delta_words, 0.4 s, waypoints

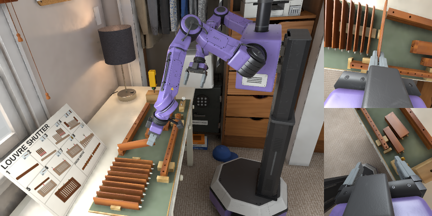R 135 545 1180, -33 77 -55, -85 1 52, 94. L -102 619 773, -39 92 8, 21 0 98, 7. Base. Camera 746, -4 50 86, 100 9 0

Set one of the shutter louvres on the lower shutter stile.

R right 0 L right 19 up 76 away 36 tipnear 6 tipright 29 close 7 B500500500
